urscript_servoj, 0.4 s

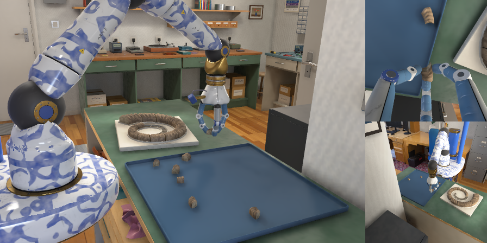R joints -17 36 -5 88 4 55 -62, 573 143 84, 0 0 -100, 30 95 0, 22, tips 0 -18 147, 18 10 147, -15 9 146. Torso joints 530. Base. Camera 78 -716 441, 39 86 -32, 91 -41 2
servoj([-0.2928, 0.6279, -0.0790, 1.5428, 0.0746, 0.9580, -1.0769])
rq_move(216)
set_thumb([0.000, -0.018, 0.147])
set_index([0.018, 0.010, 0.147])
set_middle([-0.015, 0.009, 0.146])
set_torso([0.530])
set_base([0.000, 0.000, 0.0000])

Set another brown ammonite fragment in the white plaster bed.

servoj([-0.5176, 0.6046, -0.1235, 1.5767, 0.1132, 0.9520, -0.7560])
rq_move(243)
set_thumb([0.000, -0.014, 0.145])
set_index([0.012, 0.004, 0.144])
set_middle([-0.012, 0.008, 0.145])
